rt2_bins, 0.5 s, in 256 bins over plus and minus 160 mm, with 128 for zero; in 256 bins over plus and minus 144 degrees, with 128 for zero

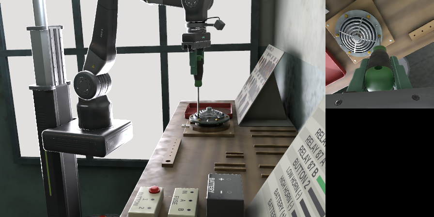R 540 -108 221, 0 0 -100, -22 -98 0, 31. Base. Camera 893 -1253 378, -38 90 -23, 93 38 -4

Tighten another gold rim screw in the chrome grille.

0 131 130 128 128 128 75 205 128 128 128
